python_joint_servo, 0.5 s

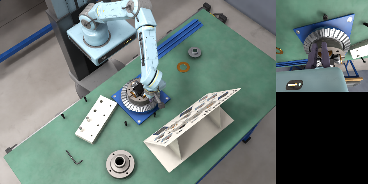R joints -19 49 -50 81 16 80 121, 641 -90 106, 0 0 -100, -1 -100 0, 12. Torso joints 486. Base. Camera 1176 -578 1453, -39 30 -87, 66 75 -4
arm.servo_j([-0.324, 0.862, -0.876, 1.415, 0.284, 1.401, 2.115])
arm.gripper.move(0.012)
torso.move(0.486)
base.move(0.000, 0.000, 0.000)

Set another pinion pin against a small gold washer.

arm.servo_j([-0.309, 0.795, -0.882, 1.381, 0.186, 1.489, 2.054])
arm.gripper.move(0.036)
